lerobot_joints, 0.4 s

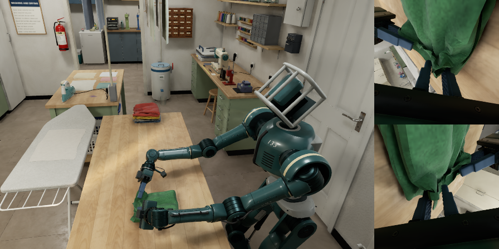R joints 60 -2 -8 32 57 -68 170, 696 -31 924, 33 76 -56, -25 64 73, 20. L joints 54 -6 14 44 37 -75 170, 694 72 924, 40 -73 -56, 19 66 -73, 20. Torso joints 411. Base. Camera 631 919 1790, -14 -88 -46, -99 15 2
{"right_j1.pos": 60.4, "right_j2.pos": -1.8, "right_j3.pos": -7.6, "right_j4.pos": 31.7, "right_j5.pos": 57.5, "right_j6.pos": -67.6, "right_j7.pos": 169.8, "right_grip.pos": 18, "left_j1.pos": 54.2, "left_j2.pos": -6.3, "left_j3.pos": 14.4, "left_j4.pos": 44.5, "left_j5.pos": 36.7, "left_j6.pos": -75.2, "left_j7.pos": 170.3, "left_grip.pos": 18, "t1.pos": 411.3, "forward.pos": 0.0, "left.pos": 0.0, "turn_left.pos": 0.0}

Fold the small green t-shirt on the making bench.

{"right_j1.pos": 60.2, "right_j2.pos": -1.3, "right_j3.pos": -7.5, "right_j4.pos": 32.5, "right_j5.pos": 57.5, "right_j6.pos": -68.3, "right_j7.pos": 170.1, "right_grip.pos": 18, "left_j1.pos": 54.3, "left_j2.pos": -5.8, "left_j3.pos": 14.5, "left_j4.pos": 44.5, "left_j5.pos": 37.1, "left_j6.pos": -76.1, "left_j7.pos": 169.8, "left_grip.pos": 18, "t1.pos": 411.3, "forward.pos": 0.0, "left.pos": 0.0, "turn_left.pos": 0.0}
